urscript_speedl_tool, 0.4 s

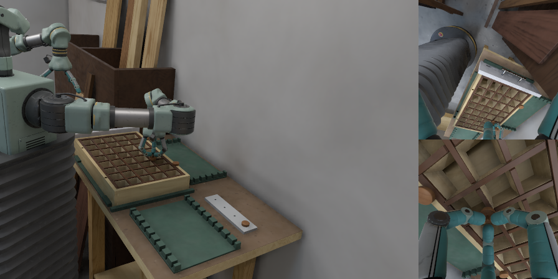R -166 630 1359, 0 100 0, -90 0 43, 11, tips 0 -14 132, 12 7 133, -12 7 133. L -615 451 1578, 0 100 0, 0 0 100, 142, tips 0 109 127, 95 -55 129, -95 -55 129. Base. Camera 715, 4 37 93, 99 -11 0

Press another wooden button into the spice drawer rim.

speedl(in_tool([0.001, -0.002, 0.011, 0.00, 0.00, 0.00]), a=5) # right
rq_move(234) # right
set_thumb([0.000, 0.000, 0.000]) # right
set_index([0.000, 0.000, 0.000]) # right
set_middle([0.000, 0.000, 0.000]) # right
speedl(in_tool([0.000, 0.000, 0.000, 0.00, 0.00, 0.00]), a=5) # left
rq_move(0) # left
set_thumb([0.000, 0.000, 0.000]) # left
set_index([0.000, 0.000, 0.000]) # left
set_middle([0.000, 0.000, 0.000]) # left
set_base([0.000, 0.000, 0.000])
